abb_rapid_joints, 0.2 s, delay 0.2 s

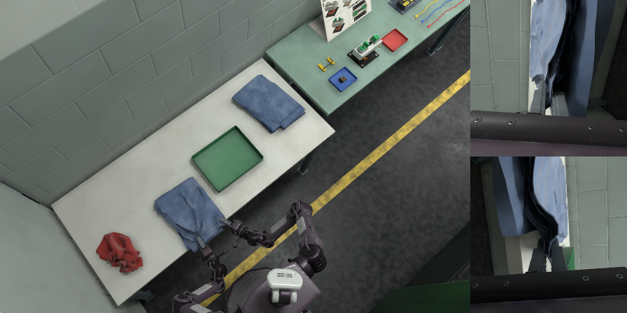R joints 50 33 -125 87 62 -32 -22, 526 -81 42, 92 31 -25, 26 1 97, 7. L joints 51 24 -131 83 75 -52 -28, 521 85 42, 96 -8 -25, -25 0 -97, 7. Torso joints 793. Base. Camera 140 170 2206, 27 -24 -93, -63 -77 1
T_ROB_R: MoveAbsJ [50.4,33.1,-124.8,87.0,61.5,-32.3,-22.2], vmax, fine, tool0;
T_ROB_R: g_MoveTo 6.6;
T_ROB_L: MoveAbsJ [51.1,23.6,-130.9,83.3,75.5,-51.6,-28.3], vmax, fine, tool0;
T_ROB_L: g_MoveTo 7.0;
Set_torso [793.2];
Set_base [0.0,0.0,0.0];

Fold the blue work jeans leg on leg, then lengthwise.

T_ROB_R: MoveAbsJ [50.3,33.0,-124.8,86.7,61.9,-32.2,-22.4], vmax, fine, tool0;
T_ROB_R: g_MoveTo 21.6;
T_ROB_L: MoveAbsJ [50.7,24.0,-130.0,83.7,75.3,-51.1,-28.9], vmax, fine, tool0;
T_ROB_L: g_MoveTo 22.0;
Set_base [-0.2,0.0,0.0];
